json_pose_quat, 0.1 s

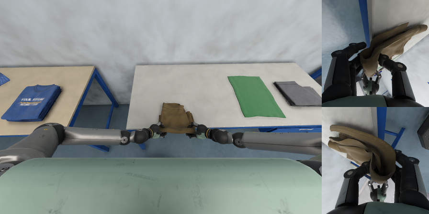R 395 -201 832, 46 54 -71, -84 -1 -55, 5, tips 0 -7 142, 23 29 147, 0 15 147, -23 20 147. L 398 -16 834, 46 -54 -70, 84 1 55, 3, tips 0 7 143, 23 -30 147, 0 -15 146, -23 -20 147. Base. Head 0 58. Camera 123 -1 1564, 53 0 -85, 0 -100 0
{"right": {"position": [0.395, -0.201, 0.832], "rotation": [0.382, -0.710, 0.592, -0.004], "gripper": 0.005, "thumb": [0.000, -0.007, 0.142], "index": [0.023, 0.029, 0.147], "middle": [0.000, 0.015, 0.147], "ring": [-0.023, 0.020, 0.147]}, "left": {"position": [0.398, -0.016, 0.834], "rotation": [0.387, 0.705, 0.594, 0.003], "gripper": 0.003, "thumb": [0.000, 0.007, 0.143], "index": [0.023, -0.030, 0.147], "middle": [0.000, -0.015, 0.146], "ring": [-0.023, -0.020, 0.147]}, "base": [0.000, 0.000, 0.000], "head": [0.001, 1.012]}

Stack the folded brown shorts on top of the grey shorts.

{"right": {"gripper": 0.000, "thumb": [0.000, 0.008, 0.134], "middle": [0.000, -0.001, 0.140], "ring": [-0.023, 0.020, 0.146]}, "left": {"gripper": 0.000, "thumb": [0.000, -0.009, 0.134], "index": [0.023, -0.029, 0.147], "middle": [0.000, -0.003, 0.143], "ring": [-0.023, -0.019, 0.147]}}
